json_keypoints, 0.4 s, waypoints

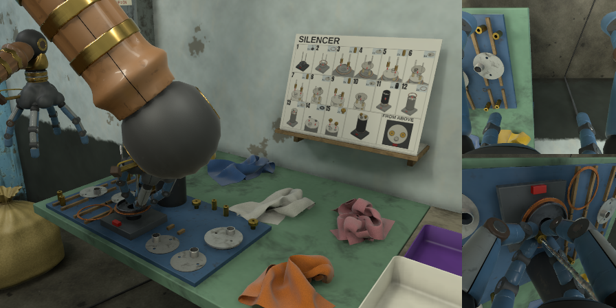R 519 -27 94, 0 48 -88, 71 62 34, 14, tips 0 -15 178, 17 0 180, 1 19 180, -17 1 179. L 510 379 172, 0 0 -100, -71 71 0, 195, tips 0 110 179, 110 0 179, 0 -110 179, -110 0 179. Base. Camera -64 -776 540, 74 58 -33, 61 -79 0
{"right": {"points": [519.4, -84.6, 199.2, 507.3, -37.6, 88.1, 531.6, -16.3, 99.8], "thumb": [0.0, -14.8, 178.1], "index": [17.4, 0.4, 179.9], "middle": [0.7, 19.2, 180.5], "ring": [-16.5, 1.1, 178.6]}, "left": {"points": [510.5, 379.2, 291.8, 434.3, 455.0, 171.6, 586.6, 302.7, 172.0], "thumb": [0.0, 109.7, 178.8], "index": [109.8, 0.0, 178.8], "middle": [0.0, -109.8, 178.8], "ring": [-109.8, 0.0, 178.8]}, "base": [0.0, 0.0, 0.000]}

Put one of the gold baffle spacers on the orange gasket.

{"right": {"points": [519.4, -84.1, 199.2, 503.2, -40.5, 86.2, 535.7, -11.9, 102.0], "thumb": [0.0, -21.5, 178.5], "index": [22.5, 0.3, 179.8], "middle": [0.7, 24.2, 179.4], "ring": [-23.7, 0.1, 178.7]}}
